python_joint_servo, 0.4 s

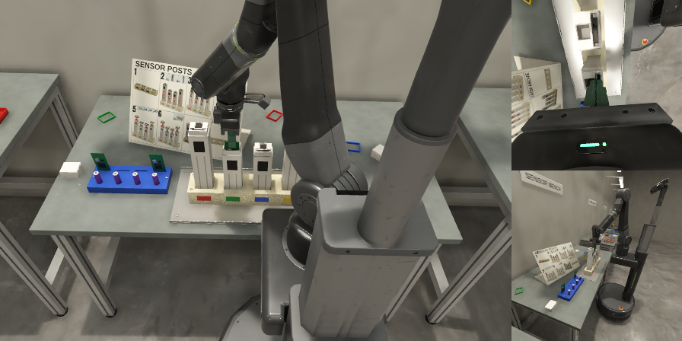R joints -48 27 112 0 42 -42, 342 217 239, 0 0 -100, -100 0 0, 1. Torso joints 499. Base. Camera -431 152 926, 70 0 -72, 2 -100 2
arm.servo_j([-0.839, 0.467, 1.952, 0.000, 0.725, -0.729])
arm.gripper.move(0.001)
torso.move(0.499)
base.move(0.000, 0.000, 0.000)

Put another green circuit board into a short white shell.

arm.servo_j([-0.837, 0.486, 1.957, 0.000, 0.699, -0.731])
arm.gripper.move(0.000)
